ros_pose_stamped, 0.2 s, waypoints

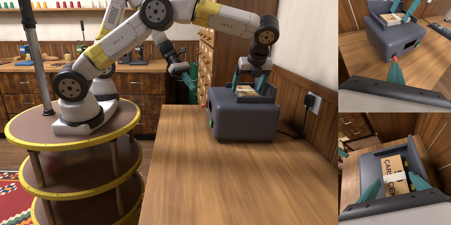R 750 -61 186, 0 50 -86, 100 -1 0, 90. L 541 112 140, 52 -55 -65, -72 -70 1, 0. Camera 471 -956 439, -4 93 -38, 100 4 -1
right_pose: {position: {x: 0.7497, y: -0.0609, z: 0.1857}, orientation: {x: -0.686, y: -0.680, z: -0.185, w: 0.183}}
right_gripper: {position: 0.0900}
left_pose: {position: {x: 0.5409, y: 0.1119, z: 0.1402}, orientation: {x: 0.837, y: -0.352, z: 0.383, w: 0.167}}
left_gripper: {position: 0.0000}

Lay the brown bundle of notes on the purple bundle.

right_pose: {position: {x: 0.7502, y: -0.0603, z: 0.1848}, orientation: {x: -0.686, y: -0.679, z: -0.185, w: 0.183}}
right_gripper: {position: 0.0910}
left_pose: {position: {x: 0.5401, y: 0.1175, z: 0.1219}, orientation: {x: 0.805, y: -0.357, z: 0.432, w: 0.193}}
